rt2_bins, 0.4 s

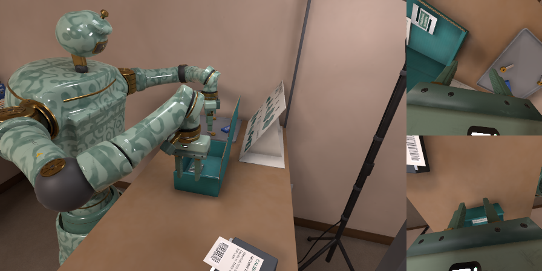R 528 -138 168, 0 1 -100, -100 1 0, 40. L 488 275 130, 0 0 -100, -32 95 0, 73. Base. Camera 696 -619 565, -22 85 -47, 97 26 0

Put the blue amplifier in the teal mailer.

0 128 128 128 128 128 128 162 147 213 118 127 128 184 80 128 128 128
